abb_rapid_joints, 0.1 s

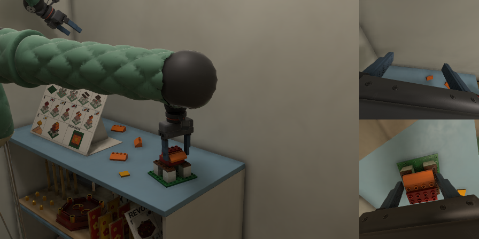R joints 90 75 -111 124 -103 72 -26, 576 -410 95, 0 0 -100, -98 22 0, 74. L joints 152 -14 146 130 114 52 67, 705 379 440, 75 -18 -64, -8 -98 18, 110. Torso joints 693. Base. Camera -312 -1281 643, 68 66 -32, 69 -72 -1
T_ROB_R: MoveAbsJ [89.8,74.7,-111.4,124.3,-102.9,72.1,-25.8], vmax, fine, tool0;
T_ROB_R: g_MoveTo 73.7;
T_ROB_L: MoveAbsJ [151.9,-14.1,146.3,129.7,113.7,51.9,66.6], vmax, fine, tool0;
T_ROB_L: g_MoveTo 110.0;
Set_torso [692.5];
Set_base [0.0,0.0,0.0];

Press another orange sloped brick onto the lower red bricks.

T_ROB_R: MoveAbsJ [93.0,75.2,-111.6,125.3,-100.6,74.1,-26.7], vmax, fine, tool0;
T_ROB_L: MoveAbsJ [151.8,-14.1,146.3,129.7,113.8,51.9,66.5], vmax, fine, tool0;
Set_torso [693.3];
